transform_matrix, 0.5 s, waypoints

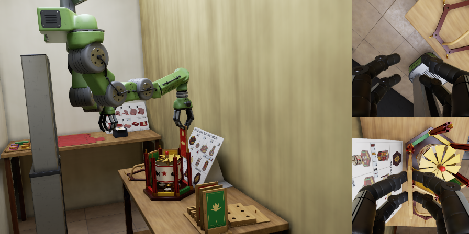R 551 121 339, 0 -1 -100, -100 -7 0, 2, tips 18 -9 146, 18 9 147, -18 9 146, -18 -9 146. L 223 592 287, -1 0 -100, 71 -71 0, 30, tips 18 23 147, 18 -23 147, -18 -23 147, -18 23 147. Base. Camera -19 -1558 642, 30 94 -14, 95 -31 -6
right matrix: 0.074 -0.997 0.000 0.551 -0.997 -0.074 -0.009 0.121 0.009 0.001 -1.000 0.339; gripper: 0.002; thumb: 0.018 -0.009 0.146; index: 0.018 0.009 0.147; middle: -0.018 0.009 0.146; ring: -0.018 -0.009 0.146
left matrix: 0.708 0.706 -0.005 0.223 0.706 -0.708 -0.004 0.592 -0.007 -0.001 -1.000 0.287; gripper: 0.030; thumb: 0.018 0.023 0.147; index: 0.018 -0.023 0.147; middle: -0.018 -0.023 0.147; ring: -0.018 0.023 0.147
base: 0.000 0.000 0.000

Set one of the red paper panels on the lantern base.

right matrix: 0.074 -0.997 0.002 0.551 -0.997 -0.074 -0.007 0.121 0.007 -0.001 -1.000 0.245; gripper: 0.000; thumb: 0.018 -0.001 0.143; index: 0.018 -0.003 0.142; middle: -0.018 -0.002 0.142; ring: -0.018 0.001 0.142
left matrix: 0.708 0.706 -0.005 0.223 0.706 -0.708 -0.004 0.592 -0.006 -0.001 -1.000 0.287; index: 0.018 -0.023 0.146; middle: -0.018 -0.023 0.146; ring: -0.018 0.023 0.146
